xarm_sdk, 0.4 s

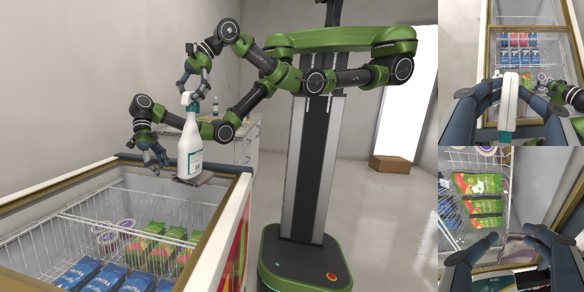R 503 -598 891, -16 33 -93, -98 -15 12, 40, tips 0 -29 146, 12 28 147, -12 28 146. L 536 -456 1149, 50 -6 -87, -11 -99 0, 17, tips 0 16 144, 12 -18 146, -12 -19 147. Camera 1123 -187 1163, -93 -27 -25, -29 96 1
right.set_servo_cartesian([502.9, -597.8, 891.2, 172.7, 20.7, -83.9])
right.set_gripper_position(271)
right.move_thumb(0.0, -29.2, 145.6)
right.move_index(11.5, 27.8, 146.6)
right.move_middle(-11.5, 28.3, 146.5)
left.set_servo_cartesian([536.2, -455.6, 1149.0, -179.9, -29.9, -6.6])
left.set_gripper_position(117)
left.move_thumb(0.0, 16.0, 144.1)
left.move_index(11.5, -18.4, 146.3)
left.move_middle(-11.5, -18.6, 146.5)

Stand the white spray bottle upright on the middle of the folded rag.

right.set_servo_cartesian([502.6, -597.6, 891.6, 172.8, 20.6, -83.9])
right.set_gripper_position(270)
right.move_thumb(0.0, -29.0, 145.5)
right.move_index(11.5, 27.7, 146.7)
right.move_middle(-11.5, 27.7, 146.4)
left.set_servo_cartesian([472.6, -496.8, 1142.2, -180.2, -29.8, -10.0])
left.set_gripper_position(18)
left.move_thumb(0.0, -13.0, 128.2)
left.move_index(11.5, 8.5, 134.4)
left.move_middle(-11.5, 9.4, 133.5)
